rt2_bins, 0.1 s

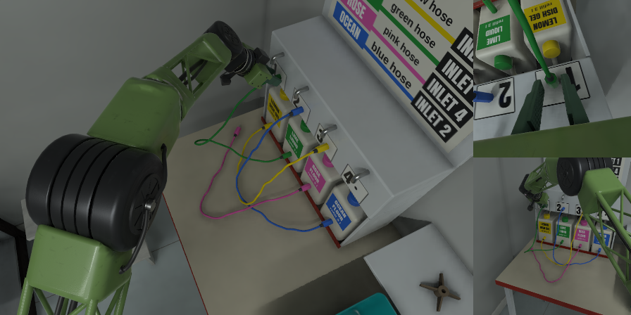R 1196 4 297, 50 -47 -72, 68 73 0, 29. Base. Camera 558 -154 1015, 44 19 -88, 39 -92 -1

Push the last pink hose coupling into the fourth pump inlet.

0 123 139 131 128 128 132 177 128 128 128
